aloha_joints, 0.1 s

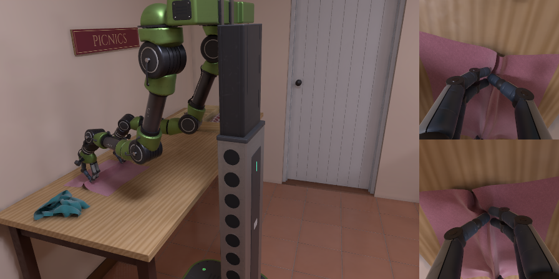R joints -12 16 79 -10 -55 -164, 625 -125 42, 0 0 -100, -100 2 0, 0, tips 0 -7 145, 12 7 147, -12 8 147. L joints -14 16 78 -13 -56 -160, 621 109 41, 0 0 -100, 100 5 0, 0, tips 0 6 145, 12 -6 146, -12 -6 147. Torso joints 708. Base. Camera -497 1124 726, 40 -85 -34, -91 -41 -3
[-0.239, 0.273, 1.369, -0.219, -0.971, -2.792, 0.00, 0.000, 0.006, 0.145, 0.012, -0.006, 0.146, -0.012, -0.006, 0.147, -0.206, 0.272, 1.373, -0.180, -0.963, -2.865, 0.00, 0.000, -0.007, 0.145, 0.012, 0.007, 0.147, -0.012, 0.008, 0.147, 0.708, 0.000, 0.000, 0.000]

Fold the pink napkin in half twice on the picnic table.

[-0.241, 0.274, 1.399, -0.219, -1.006, -2.798, 0.00, 0.000, -0.006, 0.139, 0.012, 0.005, 0.142, -0.012, 0.006, 0.141, -0.207, 0.273, 1.401, -0.184, -0.996, -2.860, 0.00, 0.000, 0.007, 0.138, 0.012, -0.006, 0.141, -0.012, -0.004, 0.142, 0.708, 0.000, 0.000, 0.000]
